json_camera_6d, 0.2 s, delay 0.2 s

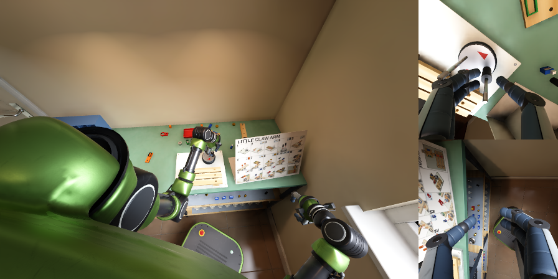R 385 301 618, 13 41 90, 21 88 -43, 41, tips 0 -30 145, 12 28 147, -12 29 147. L 25 79 898, 1 62 79, 83 -45 34, 28, tips 0 23 146, 12 -22 146, -12 -22 146. Base. Camera 1655, 0 -61 -79
{"right": {"position": [0.385, 0.301, 0.618], "rotation": [0.969, -0.245, -0.031, 0.208, 0.877, -0.433], "gripper": 0.041, "thumb": [0.000, -0.030, 0.145], "index": [0.012, 0.028, 0.147], "middle": [-0.012, 0.029, 0.147]}, "left": {"position": [0.025, 0.079, 0.898], "rotation": [-0.563, -0.644, 0.517, 0.826, -0.449, 0.340], "gripper": 0.028, "thumb": [0.000, 0.023, 0.146], "index": [0.012, -0.022, 0.146], "middle": [-0.012, -0.022, 0.146]}, "base": [0.000, 0.000, 0.000]}

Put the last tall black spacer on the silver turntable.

{"right": {"position": [0.385, 0.301, 0.618], "rotation": [0.969, -0.245, -0.031, 0.208, 0.877, -0.433], "gripper": 0.042, "thumb": [0.000, -0.029, 0.145], "index": [0.012, 0.029, 0.147], "middle": [-0.012, 0.029, 0.147]}, "left": {"position": [0.056, 0.022, 0.847], "rotation": [-0.427, -0.707, 0.564, 0.904, -0.342, 0.255], "gripper": 0.033, "thumb": [0.000, 0.026, 0.146], "index": [0.012, -0.025, 0.146], "middle": [-0.012, -0.025, 0.146]}, "base": [0.000, 0.000, 0.000]}
